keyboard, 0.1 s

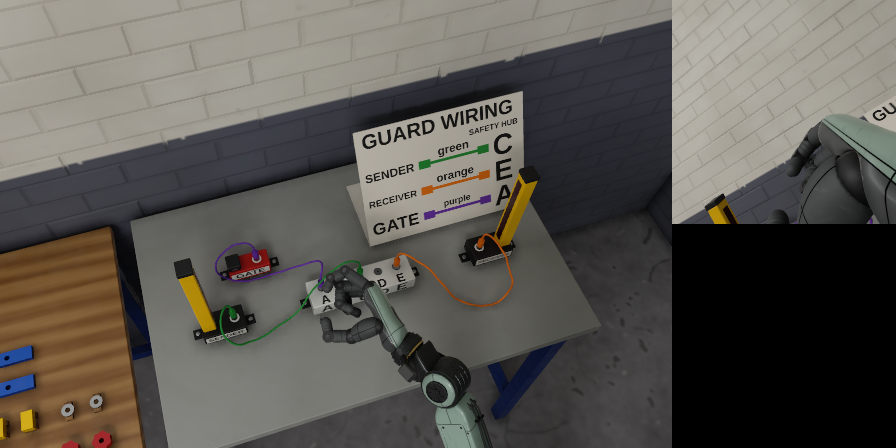R -36 1078 495, -97 18 13, 6 -34 94, 26, tips 22 25 129, 22 88 131, 8 53 89, -13 49 79. Base. Camera 1376, -1 85 53, 100 1 0

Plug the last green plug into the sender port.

> d1 r1 z12 thumb -1 -2 3 index -1 2 3
